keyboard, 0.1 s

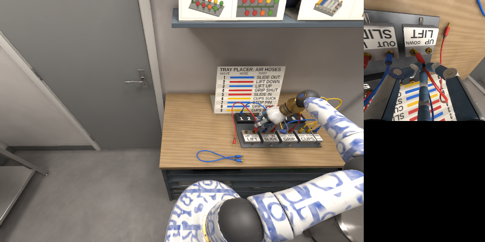R 414 621 499, -37 91 20, -82 -42 38, 8, tips 0 -14 149, 10 5 148, -10 4 148. Base. Head 0 50. Camera 736, 0 77 64, 100 0 0

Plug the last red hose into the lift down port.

> x8 thumb 0 -3 0
